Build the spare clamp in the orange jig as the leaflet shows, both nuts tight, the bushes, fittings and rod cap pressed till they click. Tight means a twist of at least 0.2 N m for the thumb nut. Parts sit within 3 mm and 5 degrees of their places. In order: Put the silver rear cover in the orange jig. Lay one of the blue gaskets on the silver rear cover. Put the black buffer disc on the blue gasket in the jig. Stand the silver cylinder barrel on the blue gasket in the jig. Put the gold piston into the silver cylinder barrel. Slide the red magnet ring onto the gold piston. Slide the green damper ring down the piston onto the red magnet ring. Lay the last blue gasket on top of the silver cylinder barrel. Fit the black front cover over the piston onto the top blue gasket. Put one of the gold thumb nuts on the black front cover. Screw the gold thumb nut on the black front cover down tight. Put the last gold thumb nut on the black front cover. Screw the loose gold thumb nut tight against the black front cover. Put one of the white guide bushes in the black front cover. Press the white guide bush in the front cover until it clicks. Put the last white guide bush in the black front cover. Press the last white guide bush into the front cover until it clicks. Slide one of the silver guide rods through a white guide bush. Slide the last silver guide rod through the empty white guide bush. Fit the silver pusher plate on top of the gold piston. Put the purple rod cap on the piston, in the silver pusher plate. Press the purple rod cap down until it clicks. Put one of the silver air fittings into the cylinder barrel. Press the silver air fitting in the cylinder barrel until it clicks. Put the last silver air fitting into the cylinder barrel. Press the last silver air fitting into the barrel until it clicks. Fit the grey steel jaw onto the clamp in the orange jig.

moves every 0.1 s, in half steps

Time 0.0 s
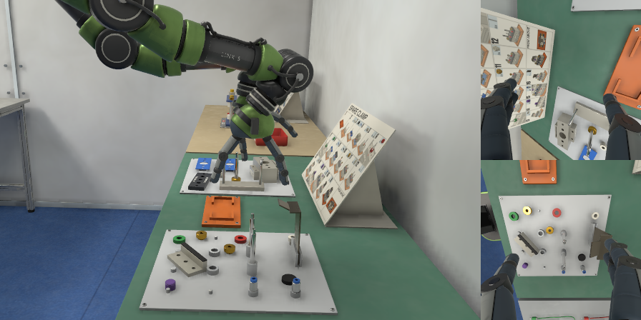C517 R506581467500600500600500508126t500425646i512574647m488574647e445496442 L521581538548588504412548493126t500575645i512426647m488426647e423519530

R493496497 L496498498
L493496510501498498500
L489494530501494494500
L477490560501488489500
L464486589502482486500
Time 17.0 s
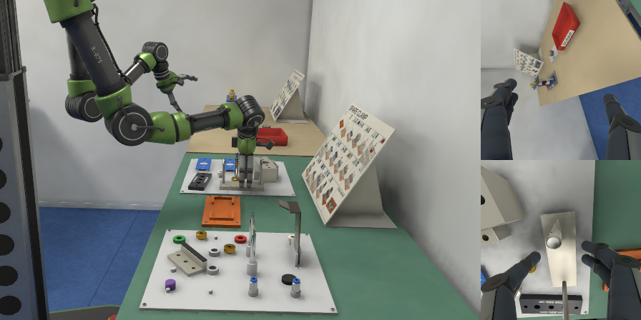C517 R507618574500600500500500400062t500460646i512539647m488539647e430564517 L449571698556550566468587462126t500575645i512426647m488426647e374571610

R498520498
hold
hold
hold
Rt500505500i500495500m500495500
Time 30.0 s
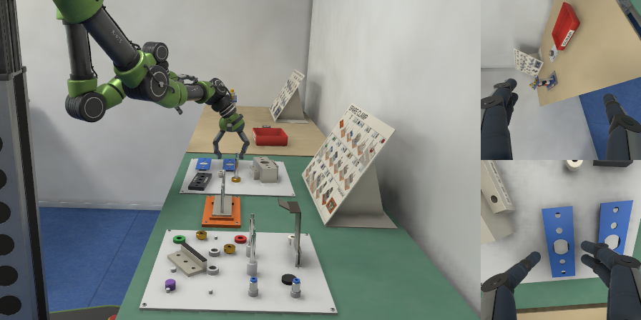C517 R495615630499600499400499501061t500460646i512538647m488538647e434543558 L449572698556550566468587462126t500575645i512426647m488426647e374571610

hold
R499502496502500500500
hold
hold
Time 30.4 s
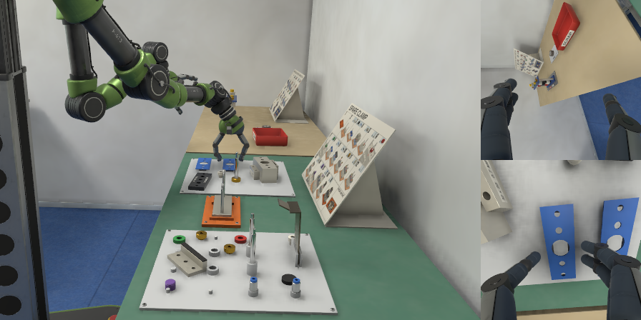C517 R495617630499600500400499501061t500460646i512538647m488538647e434543558 L449571698556550566468587462126t500575645i512426647m488426647e374571610

hold
hold
hold
R499496496
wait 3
R499512496
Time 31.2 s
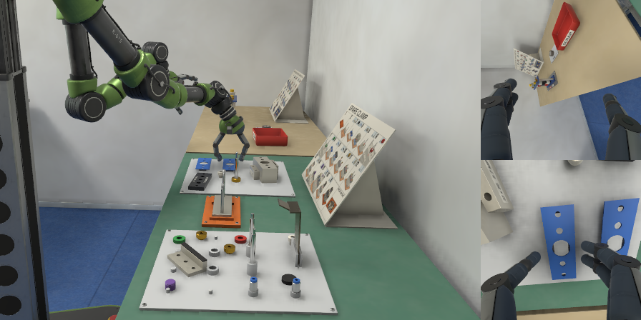C517 R496617630499600500400499501061t500460646i512538647m488538647e434544558 L449571698556550566468587462126t500575645i512426647m488426647e374571610

R499526494
R499534494
R497532494
R497520496
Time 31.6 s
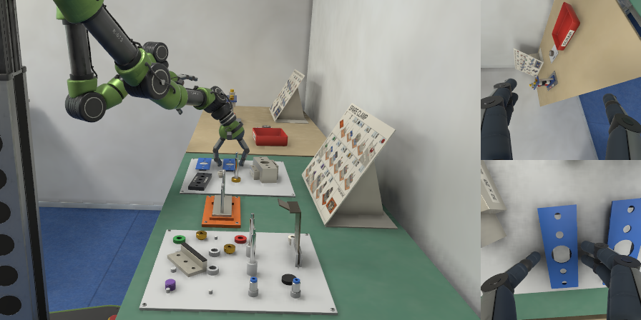C517 R496622630499600500400499501061t500460646i512539647m488538647e435542559 L449571698556550566468587462126t500575645i512426647m488426647e374571610

R497510496
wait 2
Ri500501500m500501500
hold
Rt500505500i500495500m500495500
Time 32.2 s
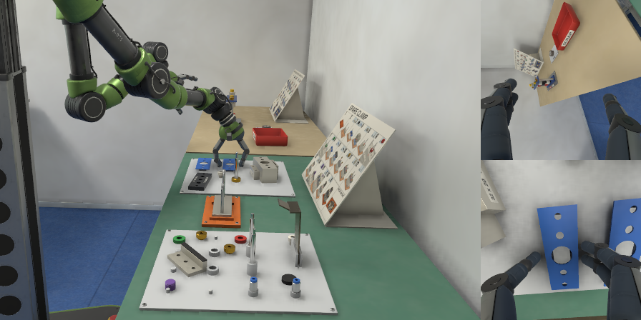C517 R496622630500600500400500501061t500460646i512539646m488539646e435542559 L449571698556550566468587462126t500575645i512426647m488426647e374571610

hold
hold
Rt500505500i500495500m500495500
Rt500505500i500495500m500495500
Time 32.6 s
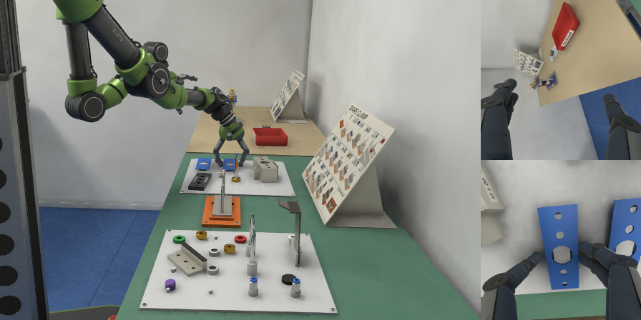C517 R496622630500600500400500501055t500463646i512535647m488535647e435542559 L449571698556550566468587462126t500575645i512426647m488426647e374571610

Rt500505500i500495500m500495500
Rt500505500i500495500m500495500
Rt500505500i500495500m500495500
Rt500501500i500495500m500495500
Rt500502500i500499500m500499500
Rt500506499i500497499m500497499
Rt500510498i500495499m500495499
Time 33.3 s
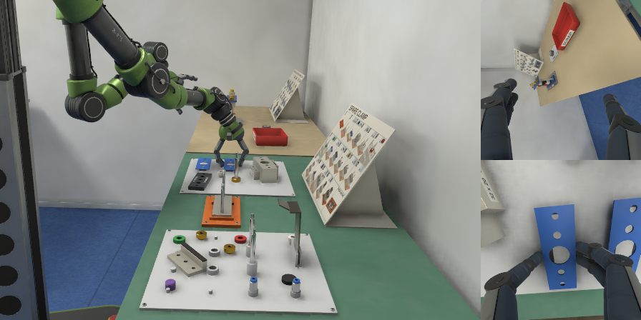C517 R496622630500600500400500500048t500465646i512530647m488530647e435542559 L449571698556550566468587462126t500575645i512426647m488426647e374571610

R497494496i500494499m500494499
R497474494t500510498
R497440494i500493499m500493499
R499404494
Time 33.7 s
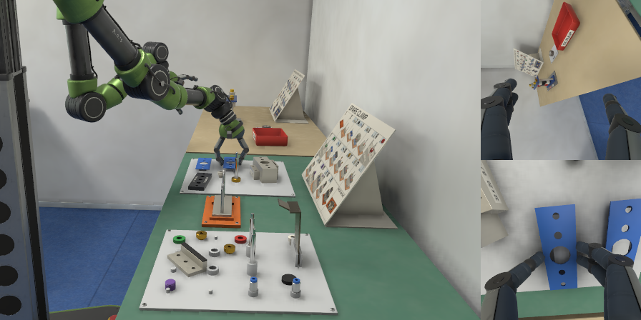C517 R496619630499600500400499501046t500467645i512530647m488530647e434544558 L449572698556550566468587462126t500575645i512426647m488426647e374571610

R497382482
R495374462
R494386432
R494408401
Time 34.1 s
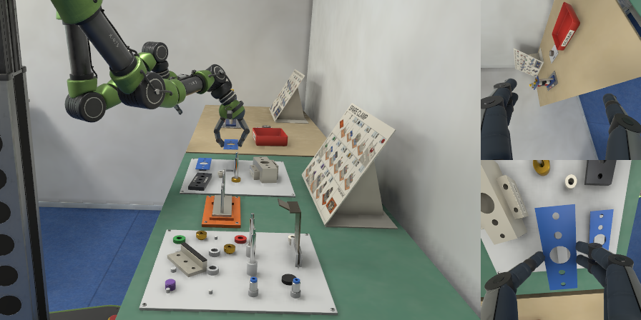C517 R495600625500600500400500501045t500467645i512530647m488530647e432549552 L449571698556550566468587462126t500575645i512426647m488426647e374571610

R494438379
R493466363
R492486357
R491498353
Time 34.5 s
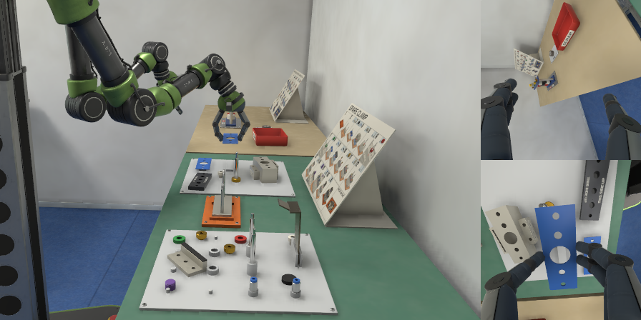C517 R495592608499600501400499500045t500467645i512530647m488530647e427559538 L449571698556550566468587462126t500575645i512426647m488426647e374571610

R490502353
R491506353
R491506353
R491506353
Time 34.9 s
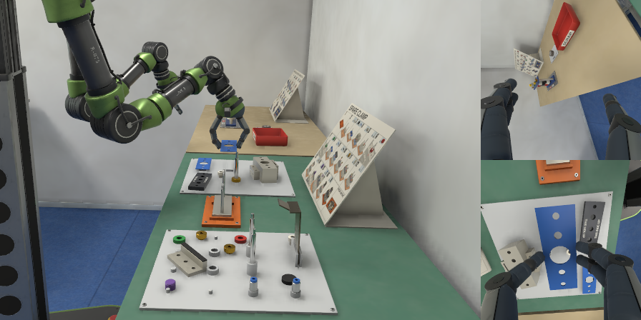C517 R494593582499600501400499500045t500467645i512530647m488530647e420566522 L449571698556550566468587462126t500575645i512426647m488426647e374571610

R491504353
R492504355
R492506355
R492506355
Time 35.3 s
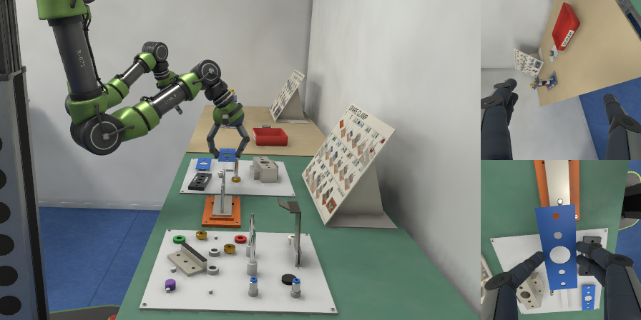C517 R493594558499600501400499500045t500467645i512530647m488530647e411570510 L449571698556550566468587462126t500575645i512426647m488426647e374571610

R492506355
R490504357
R491508374
R492514402
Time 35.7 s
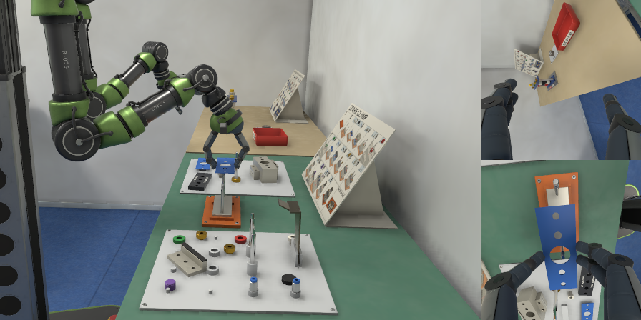C517 R492595536499600501400499500045t500467645i512530647m488530647e401571502 L449571698556550566468587462126t500575645i512426647m488426647e374571610

R494516436
R496512466
hold
hold
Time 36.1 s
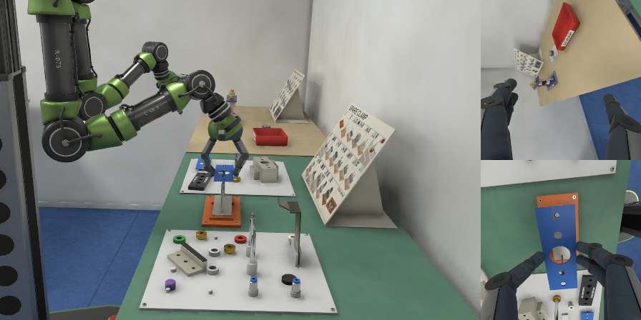C517 R491597528499600500400499500045t500467645i512530647m488530647e398571500 L449571698556550566468587462126t500575645i512426647m488426647e374571610

hold
hold
hold
hold
R498500500
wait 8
R498504498500500502500
R498508498
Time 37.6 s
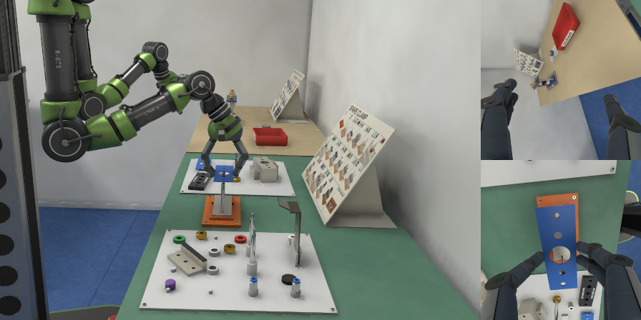C517 R491598528499600500400499500045t500467645i512530647m488530647e397571500 L449571698556550566468587462126t500575645i512426647m488426647e374571610

hold
R498504498
R498504498
R498506498
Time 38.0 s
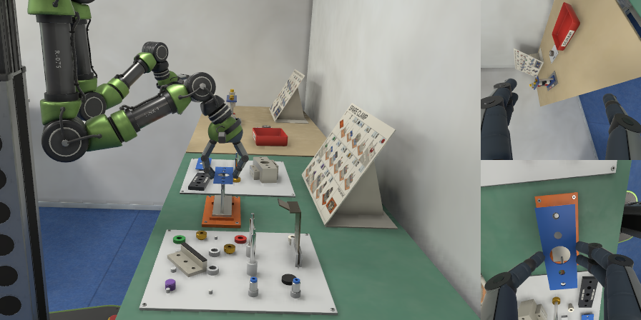C517 R491599528498600500400498500045t500467645i512530647m488530647e397571500 L449571698556550566468587462126t500575645i512426647m488426647e374571610

R498508498
R498510498
hold
hold
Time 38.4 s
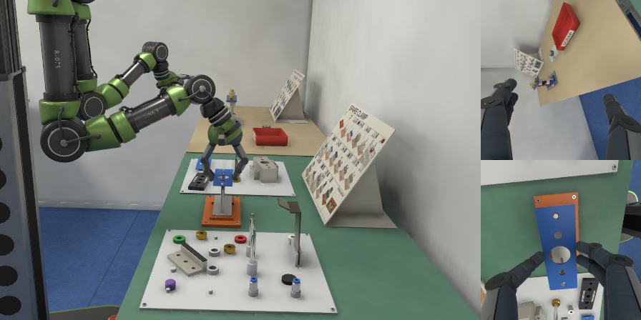C517 R491600527498600500400498501045t500467645i512530647m488530647e397571500 L449571698556550566468587462126t500575645i512426647m488426647e374571610

Rt500508499i500492498m500492498
hold
hold
R498518498
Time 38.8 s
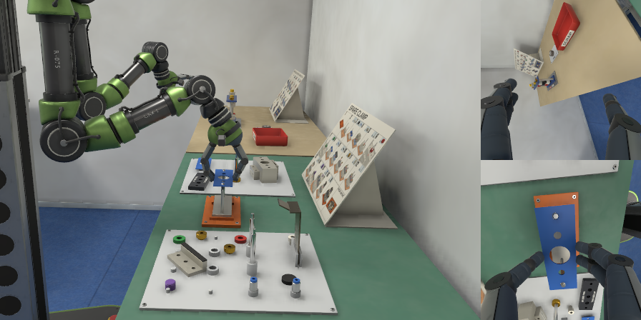C517 R491601527498600500400498501045t500467645i512529646m488529646e397571500 L449571698556550566468587462126t500575645i512426647m488426647e374571610

R498536498
R498554498
R500562500
R498568500
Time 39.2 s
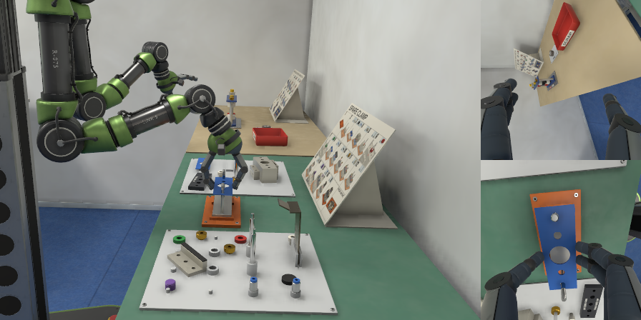C517 R491608527498600500400498500045t500467645i512529646m488529646e395571499 L449571698556550566468587462126t500575645i512426647m488426647e374571610

R498568498
R498560498
R498546498
R498528498
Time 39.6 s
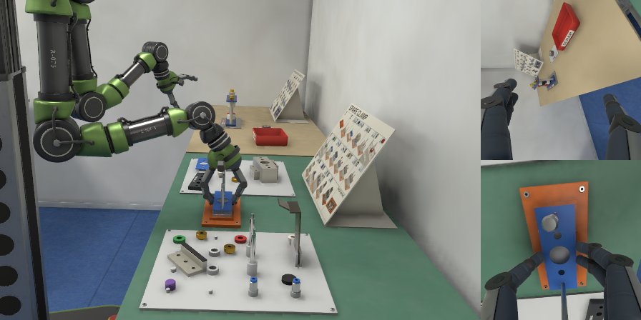C517 R491617527498600500400498500045t500467645i512529646m488529646e393571499 L449571698556550566468587462126t500575645i512426647m488426647e374571610

R498514498
hold
hold
hold
Rt500504499i500497499m500497499
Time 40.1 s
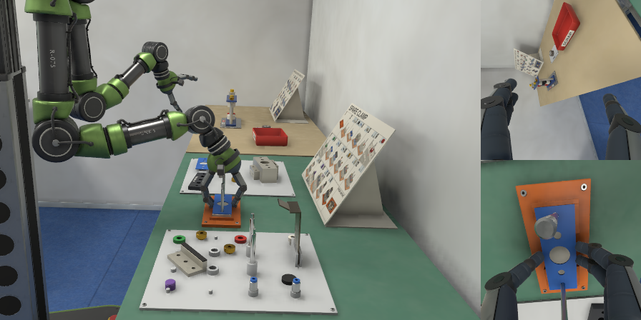C517 R491620527498600500400498501045t500467645i512529646m488529646e393571499 L449571698556550566468587462126t500575645i512426647m488426647e374571610

Rt500501500i500500501m500500501
Rt500498500i500502500m500502500
R500498500t500497500i500503500m500503500
Rt500496500i500503500m500503500
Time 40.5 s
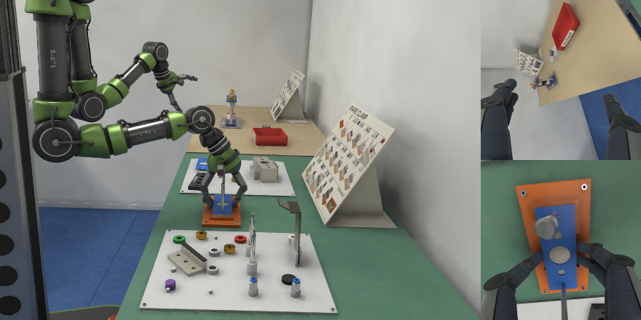C517 R491620527498600500400498501050t500464645i512532646m488532646e393571499 L449571698556550566468587462126t500575645i512426647m488426647e374571610

Rt500495500i500506500m500506500
Rt500498500
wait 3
Rm500501500
hold
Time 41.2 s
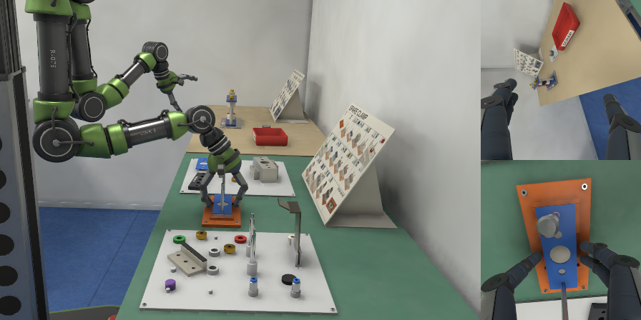C517 R491619528498600500400498501058t500461645i512537646m488537646e393571499 L449571698556550566468587462126t500575645i512426647m488426647e374571610

R498492498
R498480498
R498472498500500498500
R498470498499500496500
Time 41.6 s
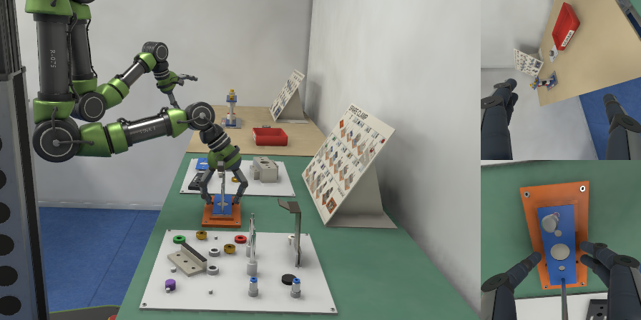C517 R491617527499600500400499500058t500461645i512537646m488537646e393571499 L449571698556550566468587462126t500575645i512426647m488426647e374571610

R498476498
R498484498
hold
hold
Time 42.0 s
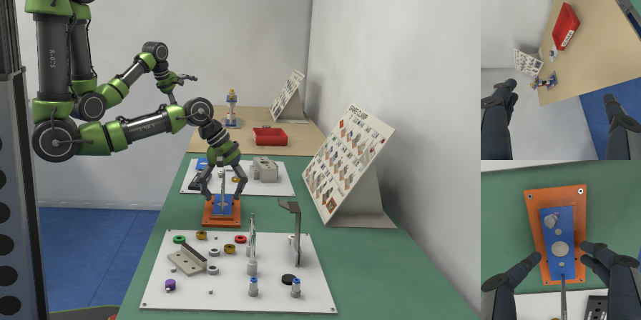C517 R491614527500600500400500500058t500461645i512537646m488537646e393571499 L449571698556550566468587462126t500575645i512426647m488426647e374571610

hold
R500472498t500504500i500496500m500496500
R501444494502502500500t500510500i500495500m500490500
R508410478502506500500t500505500m500495500
R515392461500510500500t500505500i500495500m500495500
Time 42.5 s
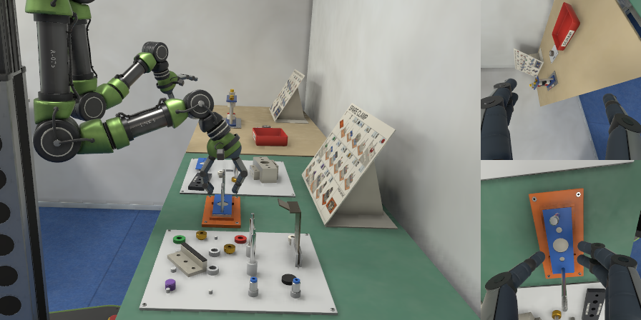C517 R491607526500600500400500502047t500468645i512533646m488531647e394571499 L449571698556550566468587462126t500575645i512426647m488426647e374571610

R525392435500516500500t500504500i500495500m500496500
R533406413500522500500i500495500
R541430391500528500500i500498500
R547450378498530500500t500501500i500498500m500499500
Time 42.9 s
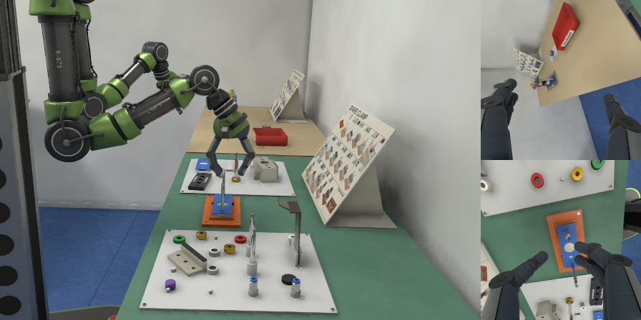C517 R496592514500600501401500512039t500472645i512528647m488528647e401571501 L449571698556550566468587462126t500575645i512426647m488426647e374571610

R550466371498532500500
R551474367498532500500
R551478367498534500500
R551480367498534500500
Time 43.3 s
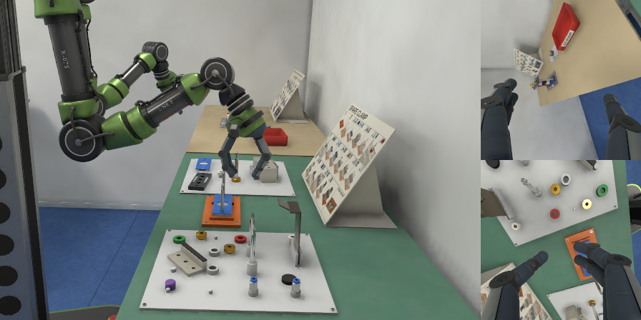C517 R505587493500600501405500530038t500472645i512527646m488527646e411570501 L449571698556550566468587462126t500575645i512426647m488426647e374571610

R551480367498534500500
R551482367498534500500
R551480367498534500500
R551482367498534498500
